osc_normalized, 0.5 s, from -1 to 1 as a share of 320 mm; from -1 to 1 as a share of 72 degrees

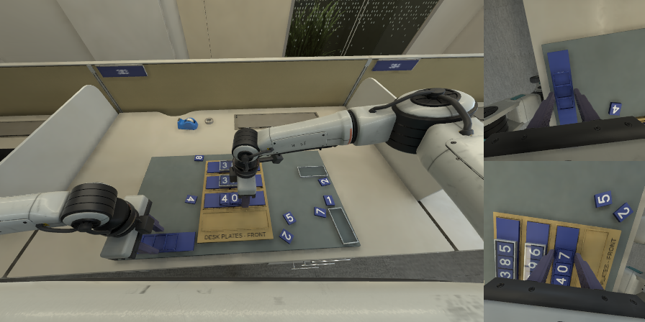R 397 -10 47, 0 0 -100, -100 -5 0, 52. L 254 255 52, 0 0 -100, 100 5 0, 50. Base. Head 0 52. Camera 145 0 572, 61 0 -79, 0 -100 0

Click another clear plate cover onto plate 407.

[-0.008, -0.017, 0.038, 0.000, 0.000, -0.017, 0.23, 0.000, 0.000, 0.000, 0.000, 0.000, 0.000, 0.22, 0.000, 0.000, 0.000, 0.000, 0.000]
